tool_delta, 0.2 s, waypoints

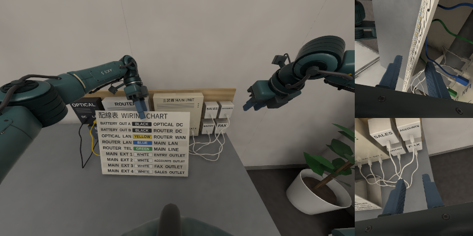R 268 223 365, -3 85 52, 100 0 5, 30. L -140 290 410, 29 85 -45, 3 46 89, 40. Base. Camera 1327, 0 60 80, 100 0 0

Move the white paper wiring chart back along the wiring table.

R499500499 L489482466500501500500 B500500500
